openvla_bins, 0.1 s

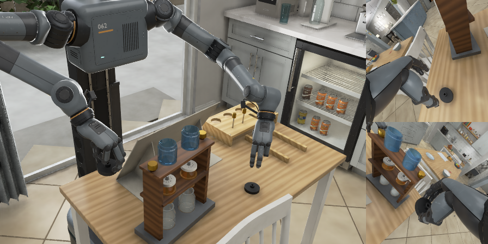R -210 113 1032, -3 86 50, 89 26 -38, 42, tips 16 16 124, 26 73 124, 6 76 126, -14 43 56. L 265 125 1337, -3 86 51, 20 -49 85, 79, tips 17 1 124, 28 -94 125, 6 -94 124, -13 -40 66. Base. Camera 937, 3 -86 -51

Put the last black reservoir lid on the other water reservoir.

128 128 128 128 128 128 73 128 128 128 128 128 128 128 128 128 128 128 128 128 137 135 128 128 128 210 128 128 128 128 128 128 128 128 128 128 128 128 128 128 128
